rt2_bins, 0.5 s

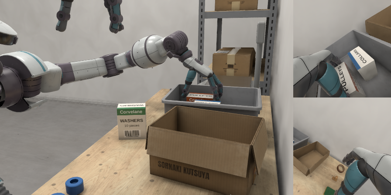R 601 -96 462, 0 0 -100, 100 0 0, 119, tips 21 -13 152, 30 130 154, 6 130 155. L 742 511 132, -1 0 -100, -100 -3 1, 119, tips 21 14 152, 30 -130 154, 6 -130 155. Camera 958 -656 484, -35 89 -29, 93 36 -3

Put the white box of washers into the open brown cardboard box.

0 128 128 128 128 128 128 0 128 128 128 128 128 128 128 128 128 120 121 162 128 128 117 5 128 126 129 128 132 128 128 129 128
